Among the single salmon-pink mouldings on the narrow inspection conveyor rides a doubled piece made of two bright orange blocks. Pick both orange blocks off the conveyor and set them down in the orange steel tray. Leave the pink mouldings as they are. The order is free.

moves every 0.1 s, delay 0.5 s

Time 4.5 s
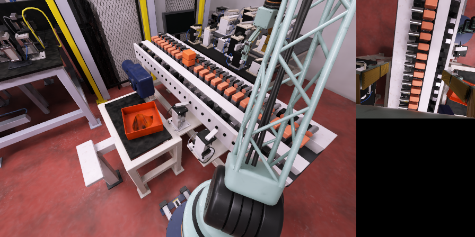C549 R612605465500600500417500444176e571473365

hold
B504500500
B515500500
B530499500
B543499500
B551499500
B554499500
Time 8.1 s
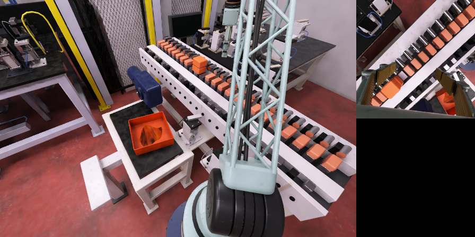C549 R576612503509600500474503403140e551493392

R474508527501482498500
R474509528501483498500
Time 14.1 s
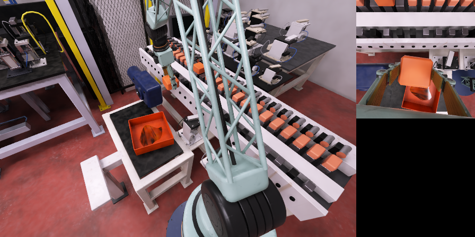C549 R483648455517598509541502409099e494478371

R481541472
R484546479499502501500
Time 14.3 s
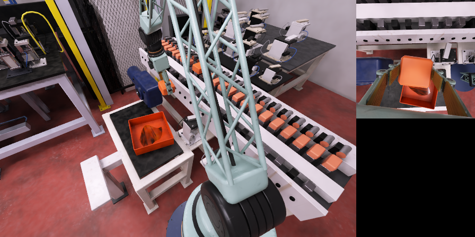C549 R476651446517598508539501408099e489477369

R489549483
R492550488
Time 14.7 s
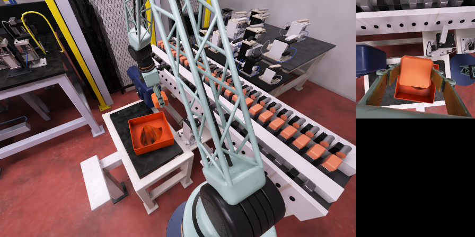C549 R466666430518598507535500406099e478484371

R499528498
R500512499
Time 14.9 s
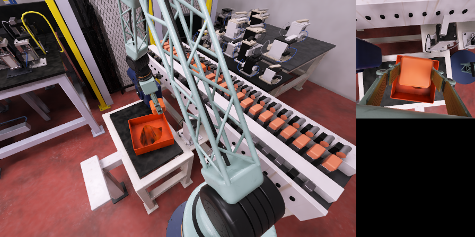C549 R462680425518598506533500406099e472491375

R500502500
R500497500
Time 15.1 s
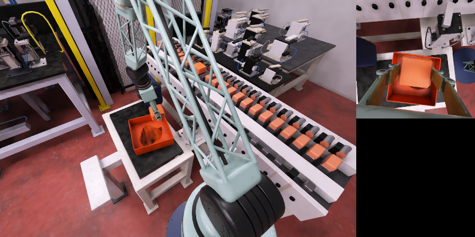C549 R461689424518598506533500406099e468499380

hold
R500500500
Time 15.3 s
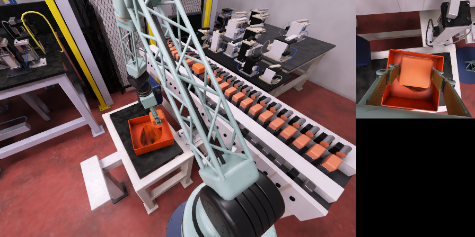C549 R461697423517598506533500406099e466504384

R500507500
R499518500
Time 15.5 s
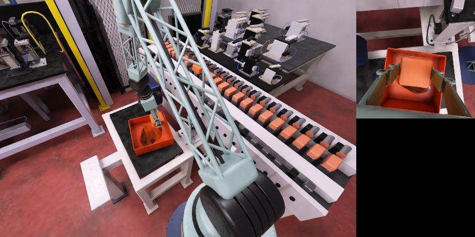C549 R461700423517598506533500406099e466505384

R499531500
R499540500
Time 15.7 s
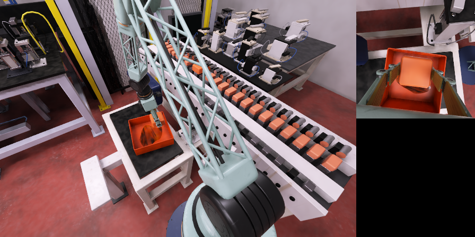C549 R461700423517598506533500406099e466505384

R499544500
R499542499
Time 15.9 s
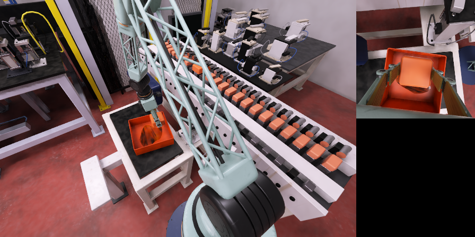C549 R460700423517598506533500406099e465506385

R499532499
R499521500
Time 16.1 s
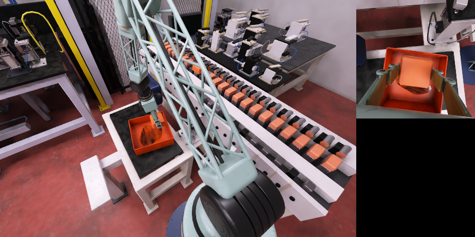C549 R460706423517598506533500406099e463512388

R499512500
R499509500
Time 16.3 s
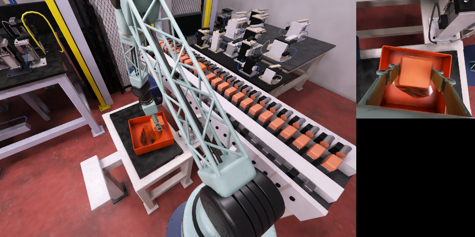C549 R460716423517598505533499406099e461521393

R499504500
hold
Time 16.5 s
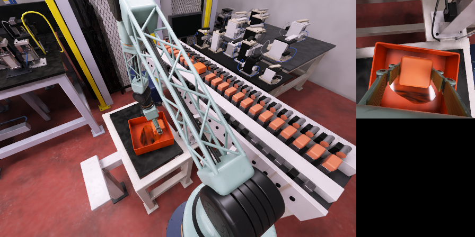C549 R460725423517598505533499406099e459528396

hold
R500501500500500500540
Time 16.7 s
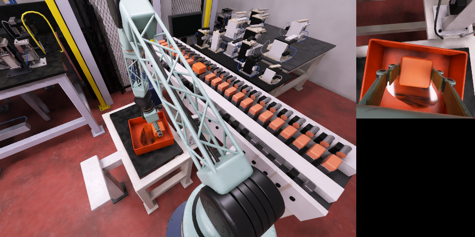C549 R460729423517598506533500406099e458531397

R500499500
R500490500
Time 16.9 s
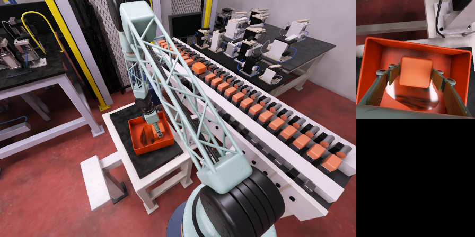C549 R460731423517598506533500406099e457532398

R500478500
R500464500
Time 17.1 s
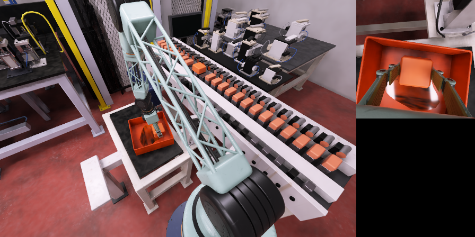C549 R460731423517598506533500406099e457532398

R501456500
R501450500
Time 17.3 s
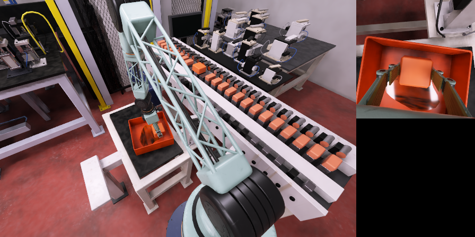C549 R460731423517598506533500406099e457532398

R501448501
R503447503
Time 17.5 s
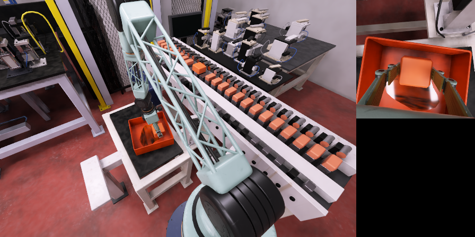C549 R460728423517598506533500406117e458528396

R505447505499499499500
R506448508
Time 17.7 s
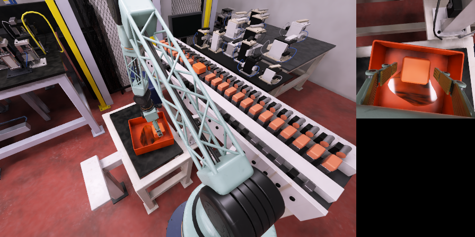C549 R460717423517598507534501406139e461519392

R508449511498499499500
R510450516498498499500
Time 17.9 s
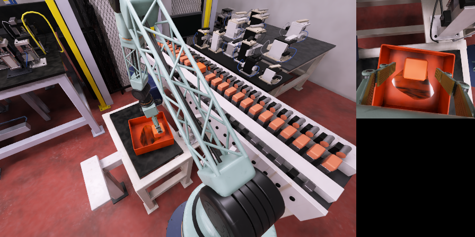C549 R460708423516598507534501406139e464509387

R513452519499498499500
R515455523499498499500
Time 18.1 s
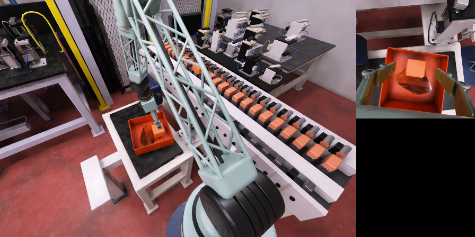C549 R461696424516598507534501406139e468500381

R518458528499498499500
R521463532499498499500
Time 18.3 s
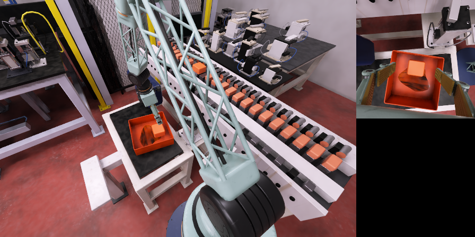C549 R462682427516598507535501406139e473492377

R523467536500498499500
R526473540500498499500
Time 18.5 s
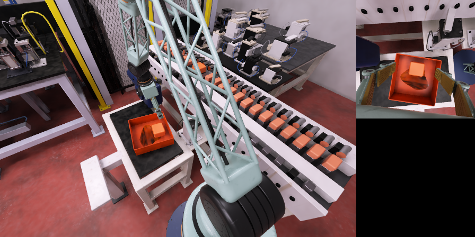C549 R464674429516598507537501407139e478485373

R527478541500497499500
R528484543501497499500
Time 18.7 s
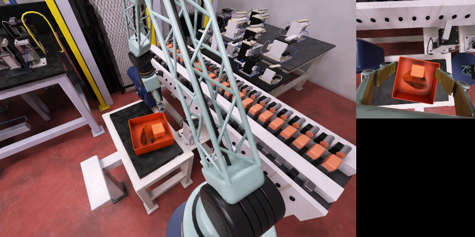C549 R468664435516598507538500408139e484481371

R529488544501498499500
R530493546501497499500
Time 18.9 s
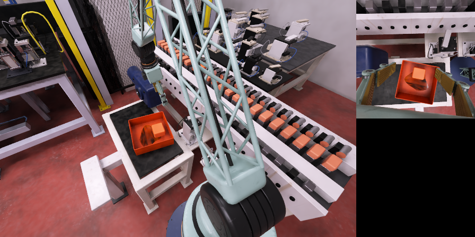C549 R472656442516598507540500408139e489479370

R530496546502497500500
R530497546502497500500
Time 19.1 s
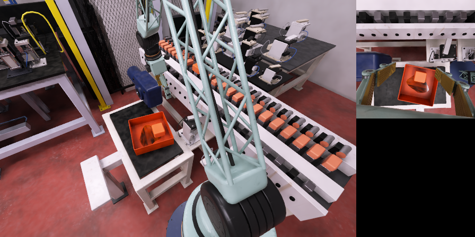C549 R478650451516599507542499409139e494479372

R530499546502497499500
R530500547502497499500
